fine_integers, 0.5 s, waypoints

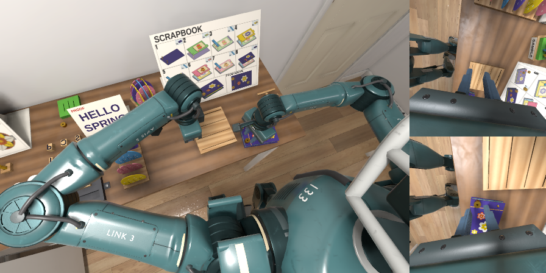R 351 30 939, 0 1 -100, 92 38 0, 28. L 348 262 1060, 0 0 -100, 98 20 0, 26. Base. Camera 126 269 1596, 35 -10 -93, -16 -99 4
35108,2984,93852,-17414,-26094,-68,2767,34753,26232,106025,-19914,-24287,59,2577,0,0,0

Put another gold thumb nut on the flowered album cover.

35094,3047,93835,-17419,-26103,-57,2767,34749,26319,105990,-19918,-24293,67,2577,-5,4813,-887
